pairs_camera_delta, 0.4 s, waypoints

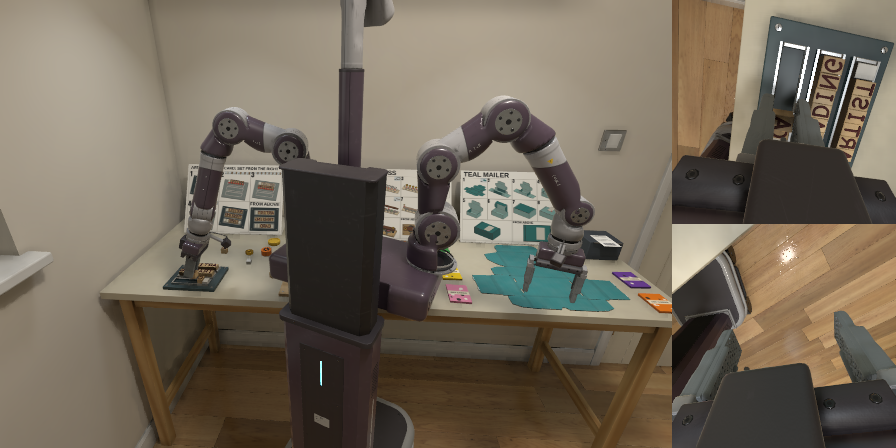R 544 170 915, -1 91 42, 90 19 -40, 94. L -467 151 1154, -32 86 40, 6 -40 91, 21. Base. Camera 674, 1 -91 -41

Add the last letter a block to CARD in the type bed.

R: position x=+0 y=+0 z=+0 rotation rx=-0.3 ry=+0.1 rz=+0.0 | L: position x=+2 y=+18 z=+9 rotation rx=-0.1 ry=+0.2 rz=+0.4 grip=-5 | base forward=+0 left=+0 turn_left=+0.0
